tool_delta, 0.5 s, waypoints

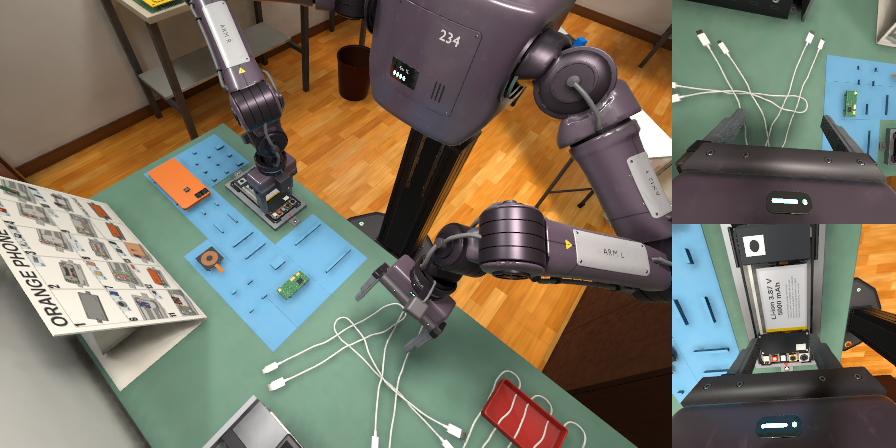R -112 688 528, 0 100 0, 68 0 74, 71. L 122 594 195, -38 91 -18, -70 -15 70, 110. Base. Camera 719, 5 83 55, 100 -6 0

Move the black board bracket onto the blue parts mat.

R499500490500500500491 L500500500 B500500500
